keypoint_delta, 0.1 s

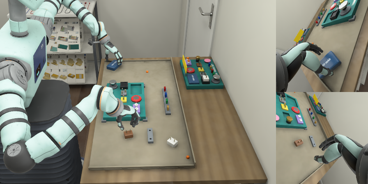R -47 723 783, 0 100 0, 84 0 54, 30, tips 13 19 104, 17 60 105, 3 61 105. L -151 820 1423, 0 100 0, -89 0 46, 67, tips 12 1 104, 18 -79 105, 3 -79 105. Base. Camera 1670, -1 59 81, 100 1 0

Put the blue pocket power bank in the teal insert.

R500500500496500497504500502t500500500i500500500m500500500 L500502500495501502503501498t500500500i500500500m500500500 B500500500
